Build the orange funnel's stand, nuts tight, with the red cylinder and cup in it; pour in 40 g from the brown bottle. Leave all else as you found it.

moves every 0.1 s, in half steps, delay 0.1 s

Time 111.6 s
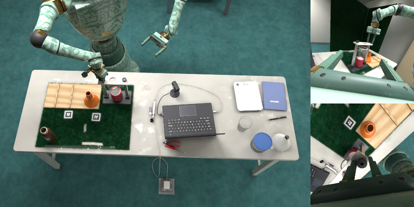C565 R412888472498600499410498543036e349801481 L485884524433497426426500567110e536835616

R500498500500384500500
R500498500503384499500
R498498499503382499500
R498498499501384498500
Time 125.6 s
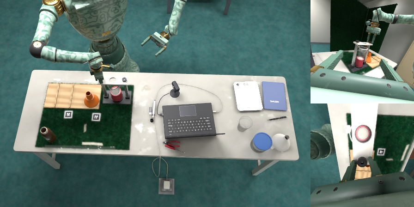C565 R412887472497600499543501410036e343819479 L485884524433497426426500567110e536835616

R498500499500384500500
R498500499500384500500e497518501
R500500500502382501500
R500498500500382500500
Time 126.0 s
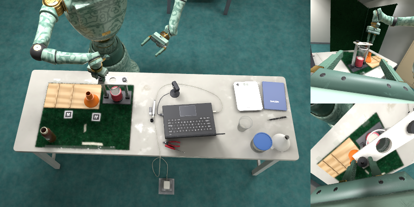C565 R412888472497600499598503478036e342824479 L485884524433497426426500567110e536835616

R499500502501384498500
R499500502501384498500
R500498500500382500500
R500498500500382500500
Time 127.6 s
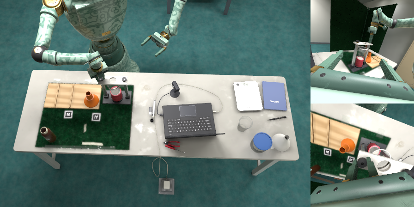C565 R412888472497600499596503526026e342827479 L485884524433497426426500567110e536835616

R498500499498616499500
R500500500499618502500
R500500500499616502500
R497500501497618501500
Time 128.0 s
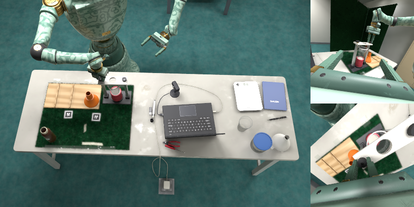C565 R412887472497600500587502451026e342823479 L485884524433497426426500567110e536835616

R497500501497618501500
R497500501497616501500
R498500499499616502500
R498502499499618502500
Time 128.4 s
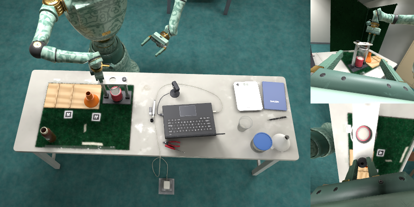C565 R412887472497600500505500400026e344816479 L485884524433497426426500567110e536835616

R499502502497618501500
R499502502497616501500e512466502
R498502499497616501500
R498502499497616501500
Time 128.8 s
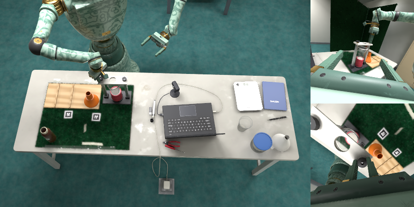C565 R412887472498600500425498434026e346809479 L485884524433497426426500567110e536836616

R497502501497618501500
R499502502497618501500
R499502502498616503500
R497502501498616503500
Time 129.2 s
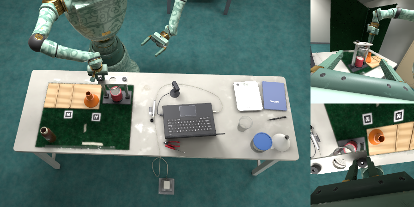C565 R412887472498600499400498507026e347804480 L485884524433497426426500567110e536836616

R497504501499618502500
R497504501499610502500
R497504501498566503500
R499504502501524503500
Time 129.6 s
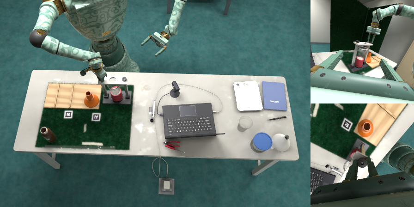C565 R412887472498600499439500579026e351797482 L485884524433497426426500567110e536836616

hold
hold
R499504502501498503510
hold
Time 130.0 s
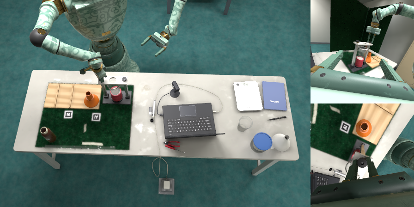C565 R412888472497600499441499581036e351797482 L485884524433497426426500567110e536836616

R499502502
hold
R499498502501490498500
R500498500501450498500
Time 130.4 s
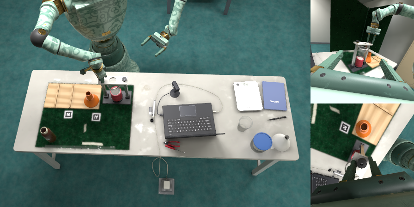C565 R412888472497600499438499579036e351797482 L485884524433497426426500567110e536835616

R500498500500406500500
R500498500500386500500
R500500500503382499500
R499500502503384499500
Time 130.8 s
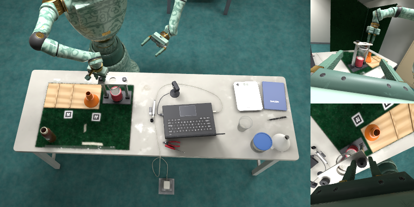C565 R412888472497600499401497511036e348804480 L485884524433497426426500567110e536835616

R500498500502384501500
R500498500500382500500
R500500500501382498500e490526497
R499500502503384499500
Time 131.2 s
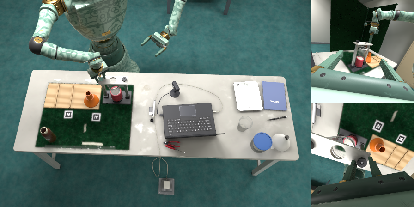C565 R412888472498600499430498429036e345810479 L485884524433497426426500567110e536836616

R498500499502384501500
R500500500500384500500
R500498500500384500500
R499498502500382500500
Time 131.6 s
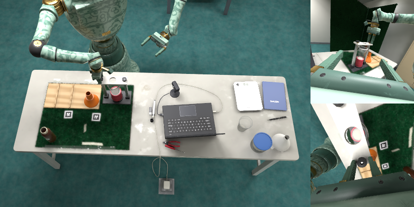C565 R412888472497600499511500401036e344816479 L485884524433497426426500567110e536836616

R499500502502382501500
R500500500502384501500
R500500500501384498500
R498500499501384498500
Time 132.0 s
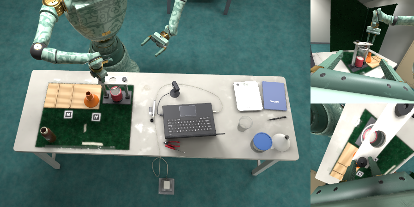C565 R412888472497600499578502438036e343821479 L485884524433497426426500567110e536836616

R498500499500382500500
R500498500500382500500e499516502
R499498502502384501500
R499500502502384501500
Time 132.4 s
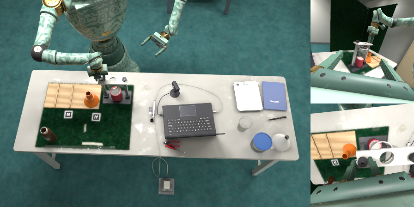C565 R412888472497600499594503533036e342827479 L485884524433497426426500567110e536835616

R500500500501384498500
R500500500501382498500
R500500500500390500464
R499498502500432500500
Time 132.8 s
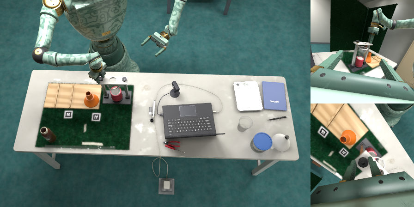C565 R412888472497600499544502590036e342831480 L485884524433497426426500567110e536835616

R499498502
hold
R499498502500500500500
hold
hold
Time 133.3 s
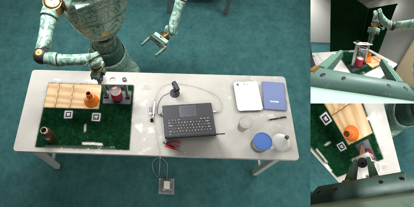C565 R412888472497600499525502597026e342833480 L485884524433497426426500567110e536835616

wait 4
R499496502500550500500
R499496502500600500500
R500498500500616500500
R500498500500616500500
